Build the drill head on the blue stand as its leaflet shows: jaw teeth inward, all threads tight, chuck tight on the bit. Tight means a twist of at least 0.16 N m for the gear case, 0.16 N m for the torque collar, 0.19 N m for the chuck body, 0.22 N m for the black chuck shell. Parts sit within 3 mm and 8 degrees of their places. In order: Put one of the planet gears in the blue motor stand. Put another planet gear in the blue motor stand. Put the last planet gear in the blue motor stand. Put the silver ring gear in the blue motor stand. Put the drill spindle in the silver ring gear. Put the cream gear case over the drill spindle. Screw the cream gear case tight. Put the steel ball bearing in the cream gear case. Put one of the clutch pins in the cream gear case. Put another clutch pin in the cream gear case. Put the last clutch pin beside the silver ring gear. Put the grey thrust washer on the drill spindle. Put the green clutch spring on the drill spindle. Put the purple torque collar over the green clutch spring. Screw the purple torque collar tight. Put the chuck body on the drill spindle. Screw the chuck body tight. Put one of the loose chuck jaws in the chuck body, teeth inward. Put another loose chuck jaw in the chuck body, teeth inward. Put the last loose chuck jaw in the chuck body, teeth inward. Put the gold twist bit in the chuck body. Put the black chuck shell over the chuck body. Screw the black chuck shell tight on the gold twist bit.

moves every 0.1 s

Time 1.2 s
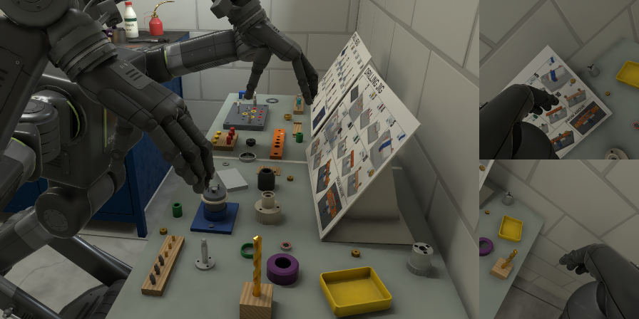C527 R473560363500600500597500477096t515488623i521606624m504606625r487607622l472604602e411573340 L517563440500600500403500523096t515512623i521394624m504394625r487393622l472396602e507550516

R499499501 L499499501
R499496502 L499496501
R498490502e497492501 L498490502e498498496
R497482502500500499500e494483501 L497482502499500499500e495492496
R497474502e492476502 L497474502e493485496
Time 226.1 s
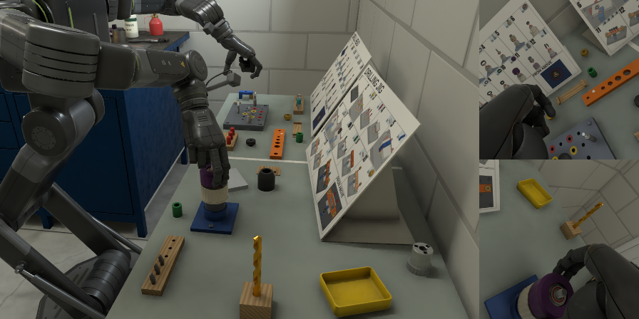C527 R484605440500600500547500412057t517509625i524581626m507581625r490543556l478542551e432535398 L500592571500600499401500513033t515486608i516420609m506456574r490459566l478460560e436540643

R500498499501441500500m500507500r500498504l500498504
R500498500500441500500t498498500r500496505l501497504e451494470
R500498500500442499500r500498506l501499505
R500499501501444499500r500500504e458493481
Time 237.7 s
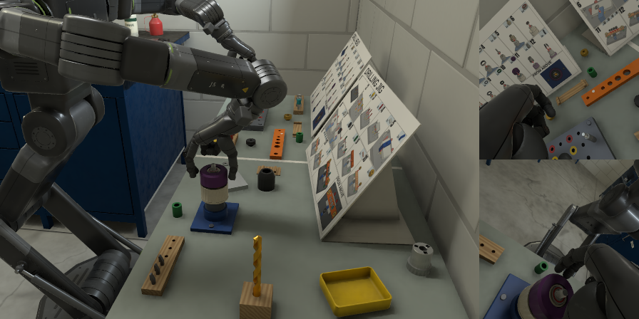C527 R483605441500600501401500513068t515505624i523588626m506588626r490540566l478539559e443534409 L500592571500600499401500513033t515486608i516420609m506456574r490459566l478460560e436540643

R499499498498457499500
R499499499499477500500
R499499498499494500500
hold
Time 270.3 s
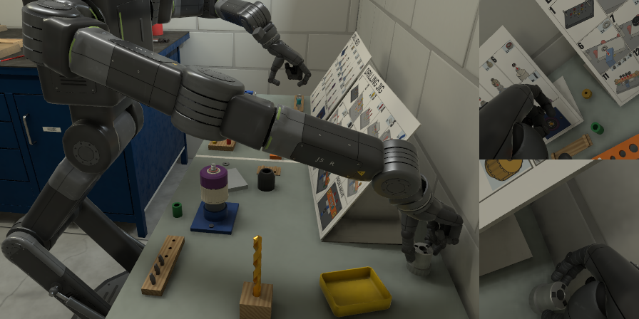C527 R581625400506599489588500547037t515520624i523572625m506572625r490540566l479539560e485552401 L535592549500600499401500513033t515486608i516420609m506456574r490459566l478460560e470540621

Rt500504500i500495500m500495500
Rt500504500i500495500m500495500
Rt500504500i500495500m500495500
Rt500501500i500499500m500499500
Rt500508499i500497499m500497499r500500499l500500499
Rt501516496i499493498m500493497r500500497l501500497
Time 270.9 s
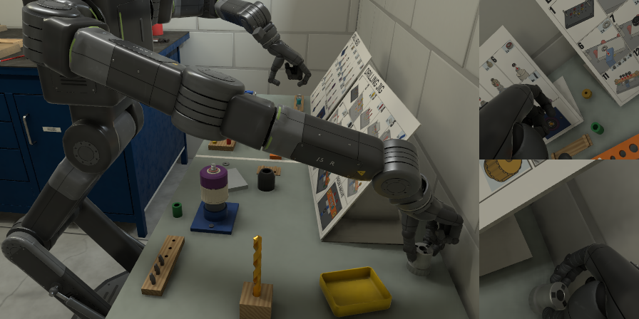C527 R581624400506599489588500547029t515523625i524568625m506568626r490540565l478539559e485552401 L535592549500600499401500513033t515486608i516420609m506456574r490459566l478460560e470540621

Rt501520494i499491497m500491496
Rt501519495r500500497l501501497
Rt501519494i499489497m499489496r500500497l501500498
Rt501519495l500500498
Rr500500497l500500498
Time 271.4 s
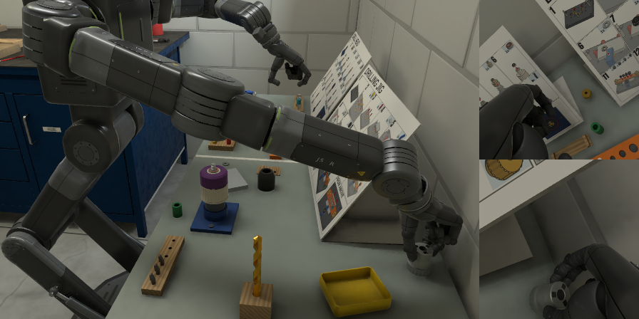C527 R581625400506599489588500547027t516525624i524567625m506567625r491540561l479539555e485553401 L535592549500600499401500513033t515486608i516420609m506456574r490459566l478460560e470540621

Rt500513497i499493499m500492498l500500498
Rm500493498r500501497l500501498
Rl500501498
R499498499
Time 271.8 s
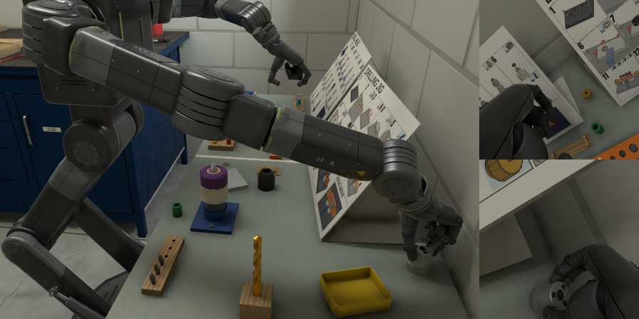C527 R581625400506599489588500547028t515524624i524567626m506567625r491541557l479541552e485552401 L535592549500600499401500513033t515486608i516420609m506456574r490459566l478460560e470540621

Rt501514497r499501499l500501499
hold
hold
R499483500r500501499l500501499
R499467500
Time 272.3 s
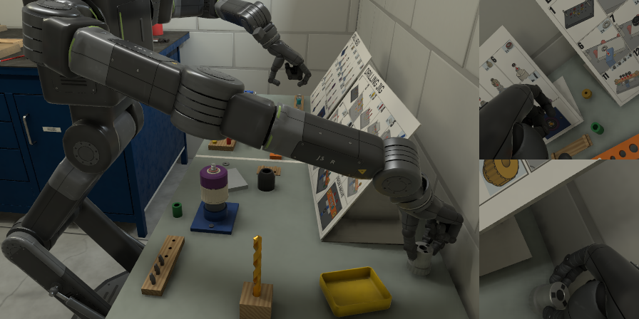C527 R581622400506599489588500547028t515524624i524567626m506567625r490542556l478542551e485552400 L535592549500600499401500513033t515486608i516420609m506456574r490459566l478460560e470540621

R500450499t501515496i498492497m500492497r500501499e495465480
R498446500t501517496i498491498m500491497
R498443500t501519495i498490497m500490496
R498444501t501520494
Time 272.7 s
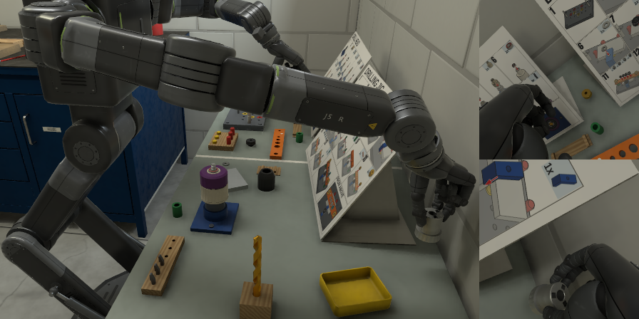C527 R581602400506599489588500547027t515524624i523566625m506567625r490543556l478542551e483539393 L535592549500600499401500513033t515486608i516420609m506456574r490459566l478460560e470540621

R499445500
R500445501e497471498
R499445500e499471500
R498445501e500472502
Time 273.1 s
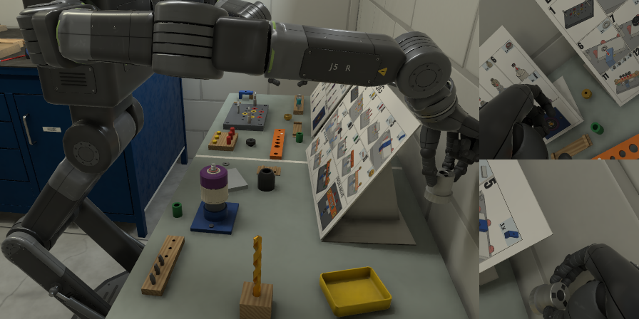C527 R581582400506599489588500547027t515525624i523566625m506567625r490543556l478542551e481528391 L535592549500600500401500513033t515486608i516420609m506456574r490459566l478460560e470540621

R498444500e500475504
R499444500e501476507
R499445500e502477510
R499445500
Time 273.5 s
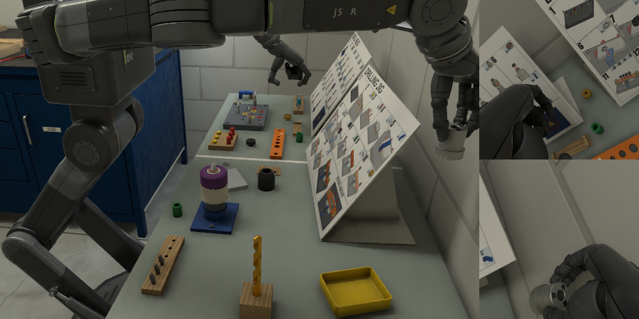C527 R581561400506599489588500547027t515525624i523566625m506567625r490543556l478542551e481518393 L535592549500600500401500513033t515486608i516420609m506456574r490459566l478460560e470540621

R498452501
R498460501
R498476500
R499488500
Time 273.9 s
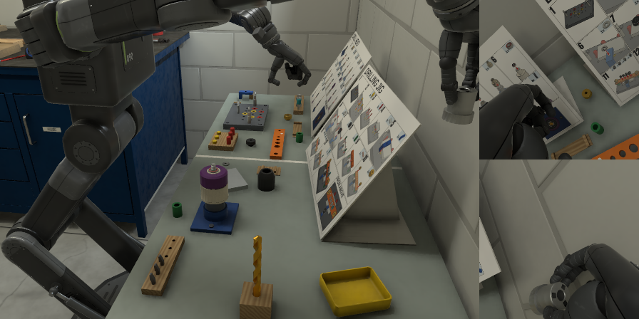C527 R581549400506599489588500547027t515525624i523566625m506567625r490543556l478542551e482512396 L535592549500600499401500513033t515486608i516420609m506456574r490459566l478460560e470540621

hold
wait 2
R498498500
hold
R497498500
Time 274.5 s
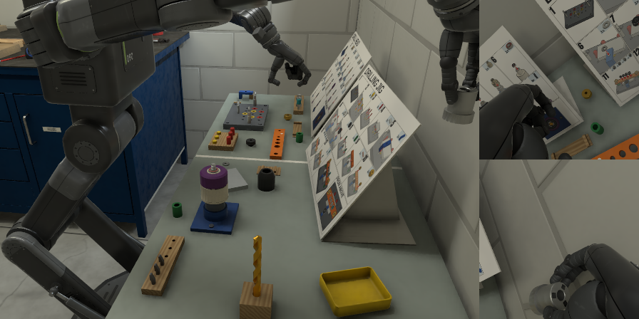C527 R581549400506599489588500547027t515525624i523566625m506567625r490543556l478542551e482512397 L535592549500600499401500513033t515486608i516420609m506456574r490459566l478460560e470540621

hold
R498498500
hold
hold
hold
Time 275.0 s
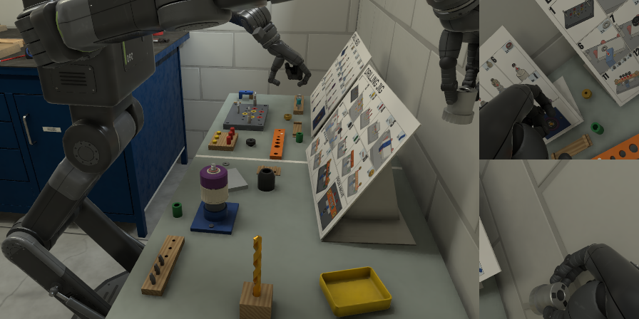C527 R581549400506599489588500547027t515525624i523566625m506567625r490543556l478542551e482512396 L535592549500600499401500513033t515486608i516420609m506456574r490459566l478460560e470540621

B497502500
B487507499
B473514499
B460520499
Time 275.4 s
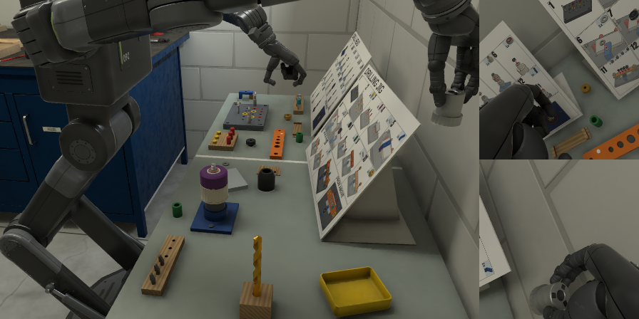C527 R576550403505599490588500547027t515525624i523566625m506567625r490543556l478542551e477512399 L530592552499600500401499513033t515486608i516420609m506456574r490459566l478460560e466540624

B450525498
B446527498
B446527498
B454523498
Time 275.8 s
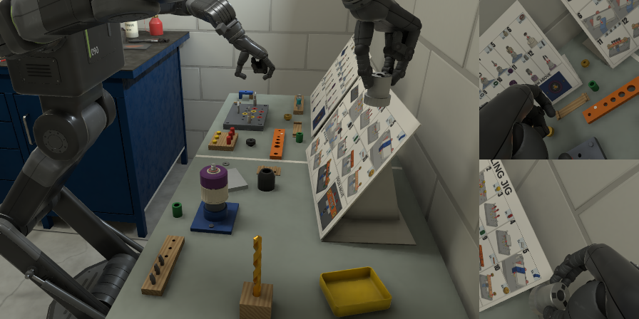C527 R553548418506599489588500547027t515525624i523566625m506567625r490543556l478542551e457512412 L508592567500600499401501514033t515486608i516420609m506456574r490459566l478460560e446540638

B464519498
B478512499
hold
hold
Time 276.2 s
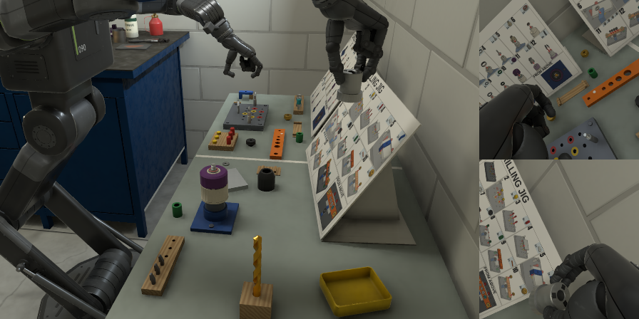C527 R546548423506599489589500546027t515525624i523566625m506567625r490543556l478542551e448513420 L501592572500600499401500514033t515486608i516420609m506456574r490459566l478460560e438540644

hold
hold
hold
hold
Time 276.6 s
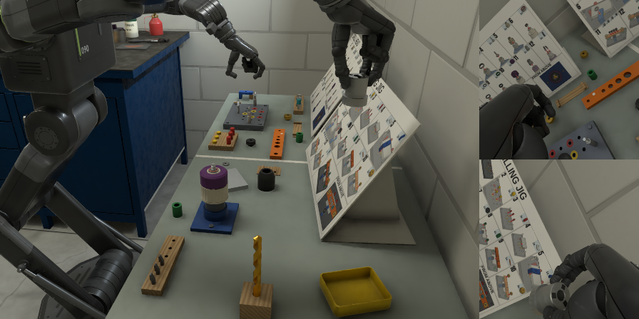C527 R547549421506599489589500546027t515525624i523566625m506567625r490543556l478542551e448512419 L502592571500600500401500514033t515486608i516420609m506456574r490459566l478460560e438540644

hold
hold
hold
hold
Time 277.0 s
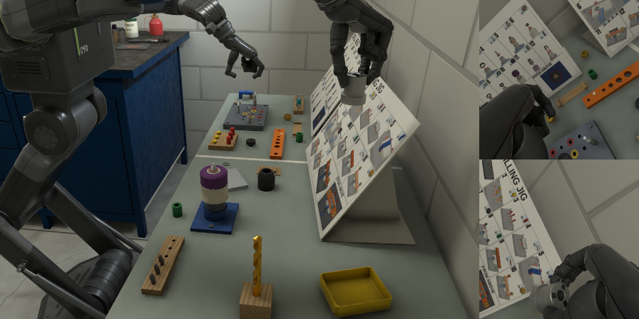C527 R547549422506599489589500546027t515525624i523566625m506567625r490543556l478542551e448512419 L502592571500600499401500514033t515486608i516420609m506456574r490459566l478460560e438540644

hold
R485503504500491500500
R472510507500480500500
R461517509500468500500
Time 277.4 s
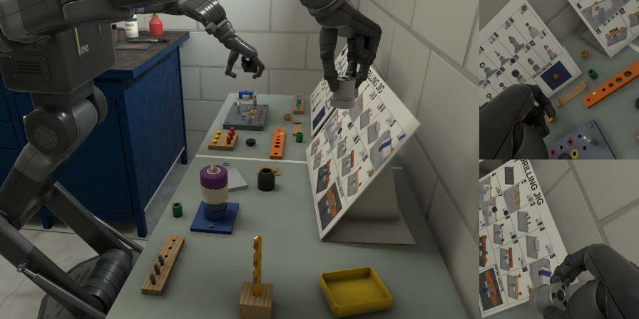C527 R541552424507599490580500560027t515525624i523566625m506567625r490543556l478542551e444513414 L502592571500600499401500514033t515486608i516420609m506456574r490459566l478460560e438540644

R458518510500462499500
R458519511500458500500e486517481
R460517511500457500500e493514489
R463516511501457500500e500513496
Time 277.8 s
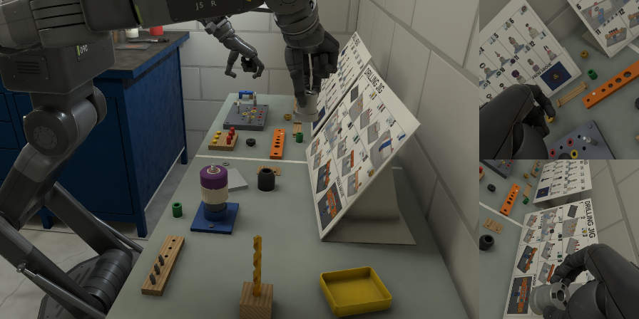C527 R526559428512599495537500593027t515525624i523566625m506567625r490543556l478542551e438519405 L502592571500600500401500514033t515486608i516420609m506456574r490459566l478460560e438540644

R464515510501457500500e504512500
R465515509501456501500e507513504
R465515509500456501500e508510506
R466515510500456501500t503520495m500490496e507508507
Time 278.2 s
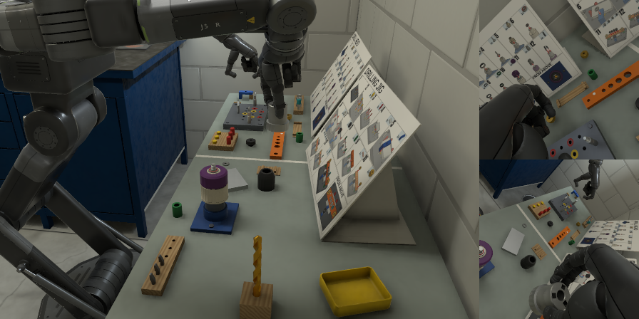C527 R513566431513599503482500598027t515525624i523566625m506567625r490543556l478542551e439524405 L502592571500600500401500514033t515486608i516420609m506456574r490459566l478460560e438540644

R466515510500457500500e506507506 Le500503500
R465515510500457501500e506506505
R465514510500457501500
R463517510500456501500
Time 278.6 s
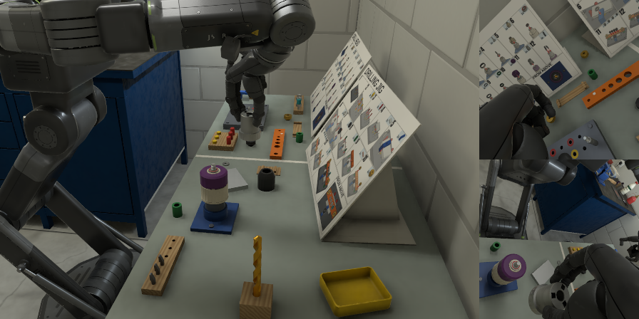C527 R501572435510599509432500573027t516524624i523566625m507567625r490543556l478542551e441526406 L502592571500600500401500514033t515486608i516420609m506456574r490459566l478460560e438540644

R463519510500456501500
R461521510500457501500e496506496
R462524511500460501500e497507496
R470526508500467501500t500520494e497508497
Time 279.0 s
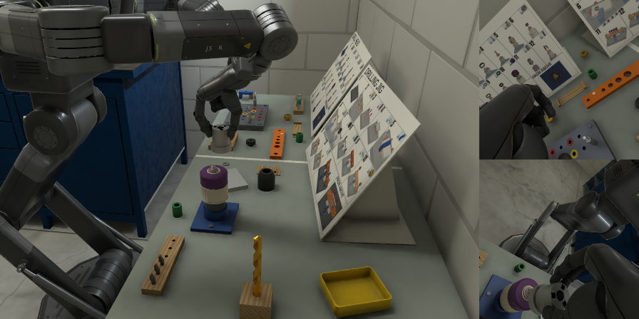C527 R486581440503599513404500527027t516524624i523566625m507567625r490543556l478542551e439529405 L502592571500600499401500514033t515486608i516420609m506456574r490459566l478460560e438540644

R480525505501477501500e501510500
R490517502500487500500
R496506501500495500500
hold
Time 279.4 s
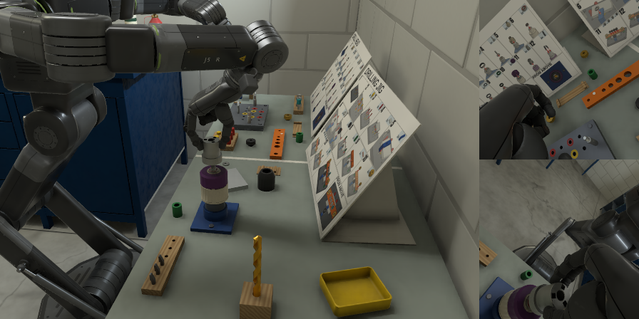C527 R483588441501599513401500511027t515525624i523566625m507567625r490543556l478542551e439532405 L502592571500600499401500514033t515486608i516420609m506456574r490459566l478460560e438540644

hold
R499498500500501500500
R499500500500502500500
R500502500499503500500
R500503499499504500500
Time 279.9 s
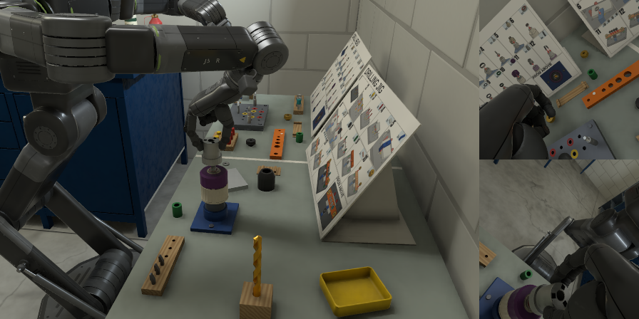C527 R483588441501599513401499513027t515525624i523566625m507567625r490543556l478542551e439532405 L502592571500600499401500514033t515486608i516420609m506456574r490459566l478460560e438540644

R501502499499504500500
R500501499
R499500500
R499500500
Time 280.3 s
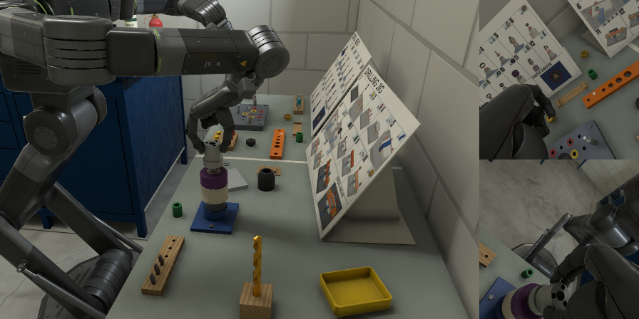C527 R484589440501599512401499516027t515524624i523566625m507567625r490543556l478542551e439533405 L502592571500600499401500514033t515486608i516420609m506456574r490459566l478460560e438540644

R499501500
R499501500
R499501500
hold
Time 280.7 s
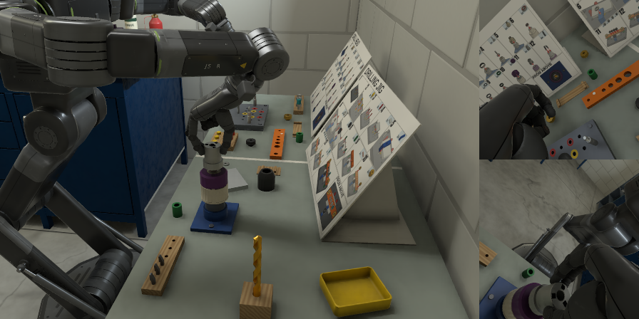C527 R484590441501599512401499516027t515524624i523566625m507567625r490543556l478542551e440533405 L502592571500600499401500514033t515486608i516420609m506456574r490459566l478460560e438540644

R499499500
R499499500
R499500500
R499500500
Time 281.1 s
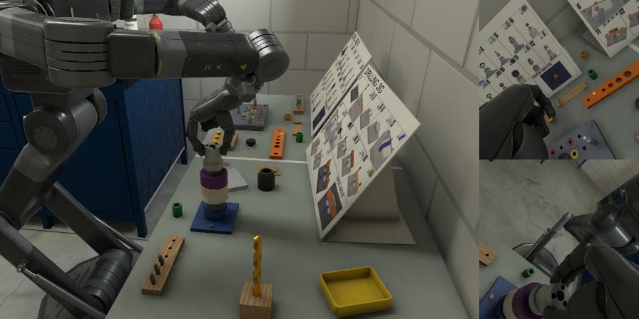C527 R484591441501599512401499516027t515524624i523566625m507567625r490543556l478542551e440534405 L502592571500600499401500514033t515486608i516420609m506456574r490459566l478460560e438540644

hold
R499499500
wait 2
R499499500499506500500
R498499500497513500500
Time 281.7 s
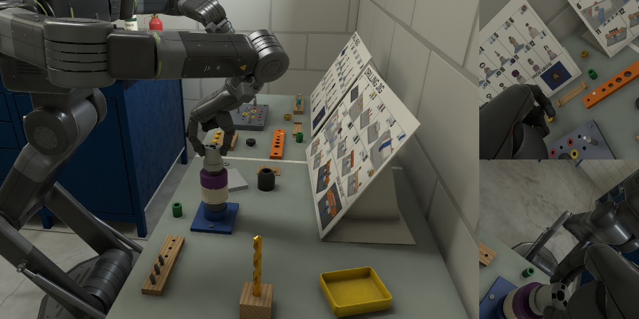C527 R484591441502599511402499521027t515525624i523566625m507567625r490543556l478542551e440534405 L502592571500600499401500514033t515486608i516420609m506456574r490459566l478460560e438540644

R498499500495523501500
R498499501494532502500e489498490
R499499501494545503500t504520495
R499499501495555503500e475499478
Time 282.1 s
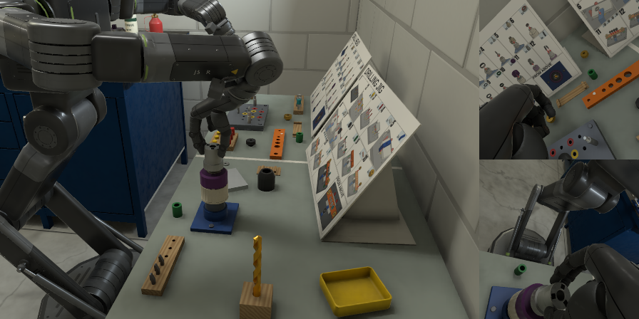C527 R484591441502600502422500563027t514525624i523566625m507567625r490543556l478542551e436533401 L502592571500600499401500514033t515486608i516420609m506456574r490459566l478460560e438540644

R499499500497561503500
R499499500499563501500e455499469
R499499499500563500500
R499499499501563499500e449495473
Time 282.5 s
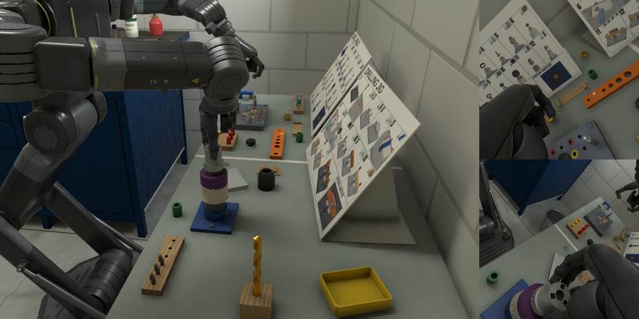C527 R484591441499600499493501600027t515525624i523566625m507567625r490543556l478542551e421533391 L502592571500600499401500514033t515486608i516420609m506456574r490459566l478460560e438540644

R499500499501559499500
R498500500500555499500e460490484
R499500499500549500500
R499500499500545500500
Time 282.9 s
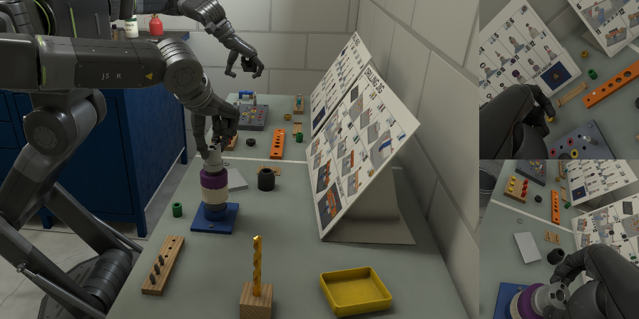C527 R484591441499600500560501580027t515525624i523566625m507567625r490543556l478542551e406530384 L502592571500600499401500514033t515486608i516420609m506456574r490459566l478460560e438540644

R499500499500542499500
R499500499500541499500
R499500499500541500500e497495500
R499500499500540500500
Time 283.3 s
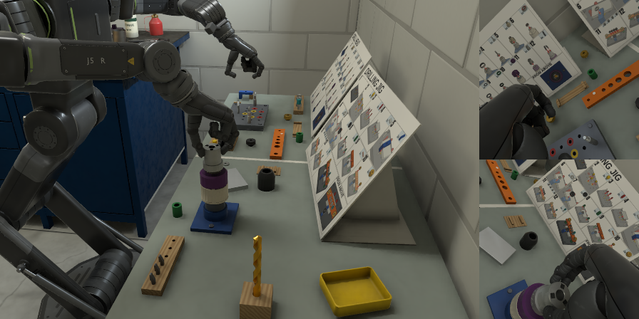C527 R484591441499600501593500538027t515525624i523566625m507568625r490543556l478542551e401529383 L502592571500600499401500514033t515486608i516420609m506456574r490459566l478460560e438540644

R499500500499542500500e512494504
R499500499499546500500
R500500499499551500500
R500500499499557500500e546496518
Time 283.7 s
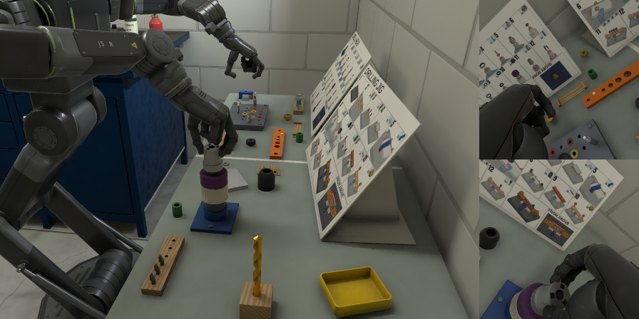C527 R484591441500600501597500478027t516525624i523566625m507567625r490543556l478542551e407528385 L502592571500600499401500514033t515486608i516420609m506456574r490459566l478460560e438540644

R500500499499560500500
R499500499499563501500e558496531
R499500499499563501500
R499500499499563501500e549496535
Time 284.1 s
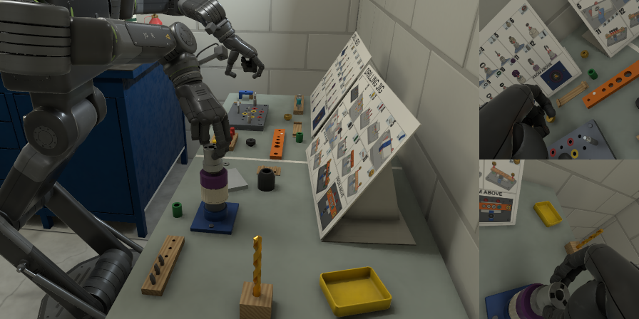C527 R484591441500600501550500413027t516525624i523566625m507567625r490543556l478542551e428527395 L502592571500600500401500514033t515486608i516420609m506456574r490459566l478460560e438540644

R499500499499559500500e541485536 Le500501500
R499499499499539500500e525483525
hold
R498500499500504500500
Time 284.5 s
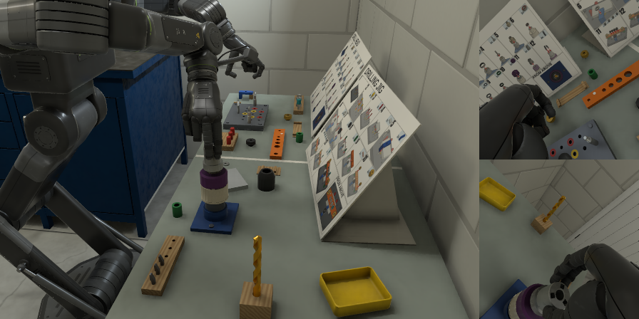C527 R484591441500600500507500400027t516525624i523566625m507567625r490543556l478542551e438523405 L502592571500600499401500514033t515486608i516420609m506456574r490459566l478460560e438541644

hold
hold
hold
R499498499
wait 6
Rt501520494i499491497m499490497
R499499500t500514496i500494498m499493498
R499500500500499500500t500504499i500498499m500498499
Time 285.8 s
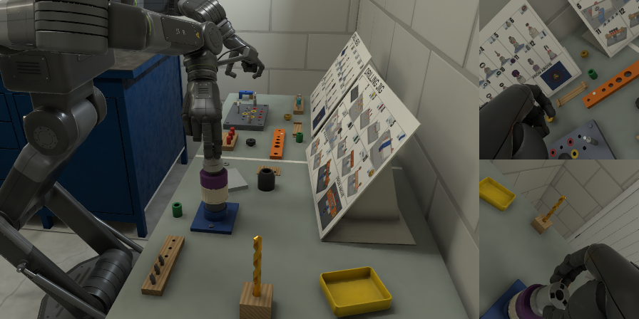C527 R484591441500600500507500400027t516525624i524566625m506567625r490543556l478542551e438523405 L502592571500600499401500514033t515486608i516420609m506456574r490459566l478460560e438541644

R498501500500496500500t500499500i500501500m501500500e500492502
R498501499500489500500t500499500i499501500m501501500e496487499
R498500499500480500500t500498500i499502500m500502500
R499500499500464500500t500498500i500502500m500503500
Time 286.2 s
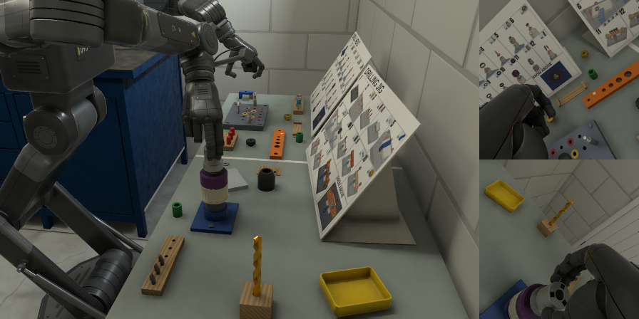C527 R484592441500600500520500402031t516522624i523568625m507569625r490543556l478542551e437519404 L502592571500600499401500514033t515486608i516420609m506456574r490459566l478460560e438540644

R499499500501451500500t499495500i500507500m500507500r500499502l500499501
R499499500501443500500t499495500i500507500m500506500r500499504l500498504
R498499500500441500500l501498506
R498499499500441499500t499499500i500502500r500499506l500499503
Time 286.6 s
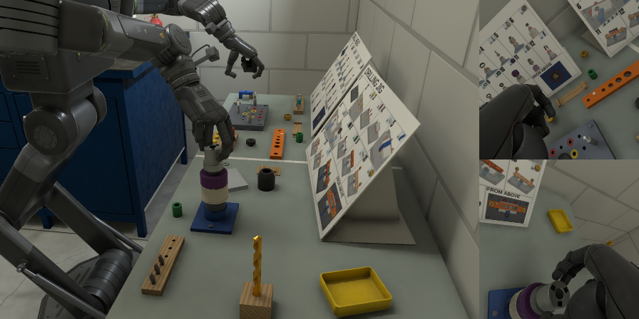C527 R484592441499600500578501438043t516517624i523576625m507575625r490542559l478540554e423520393 L502592571500600499401500514033t515486608i516420609m506456574r490459566l478460560e438540644

R499499500501443499500l500500502e448506474
R499499500501447499500r500499505l500500502
R500498500501450499500r500499503
R500498499501455499500r500500502
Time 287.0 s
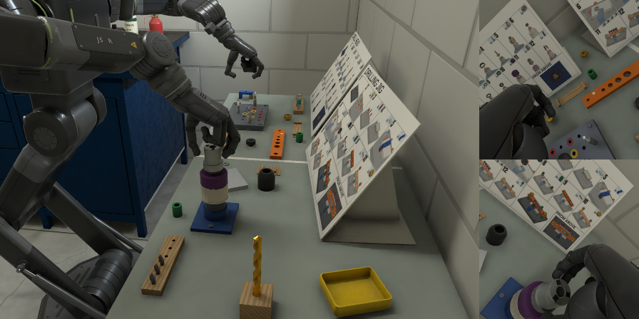C527 R483592441499600499600501504044t515517624i523576625m507576625r490540565l478540557e406523385 L502592571500600499401500514033t515486608i516420609m506456574r490459566l478460560e438541644

R500498499501459500500r500500501l500500501
R500499499501463500500
R501499500500464500500
R501499499500463499500l501500501e503513499
